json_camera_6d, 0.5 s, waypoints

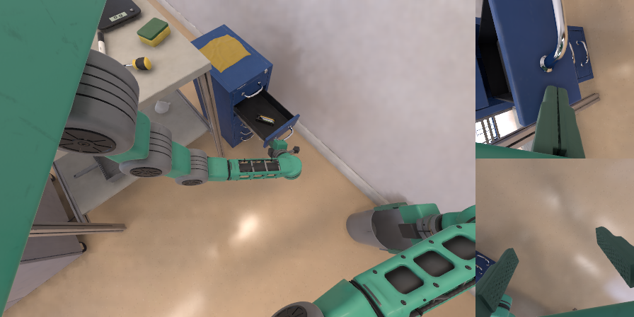R 435 205 510, 0 36 93, 7 93 -36, 104. L 168 -82 899, -16 -49 86, -6 87 49, 0. Base. Camera 846, 0 -36 -93
{"right": {"position": [0.435, 0.205, 0.510], "rotation": [0.998, -0.066, 0.025, 0.070, 0.931, -0.359], "gripper": 0.104}, "left": {"position": [0.168, -0.082, 0.899], "rotation": [0.985, -0.029, 0.170, -0.058, 0.872, 0.485], "gripper": 0.000}, "base": [0.000, 0.000, 0.000]}

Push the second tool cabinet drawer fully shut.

{"right": {"position": [0.434, 0.204, 0.511], "rotation": [0.998, -0.066, 0.024, 0.070, 0.931, -0.359], "gripper": 0.104}, "left": {"position": [0.129, -0.127, 0.916], "rotation": [0.985, -0.031, 0.172, -0.058, 0.871, 0.488], "gripper": 0.000}, "base": [0.000, 0.000, 0.000]}
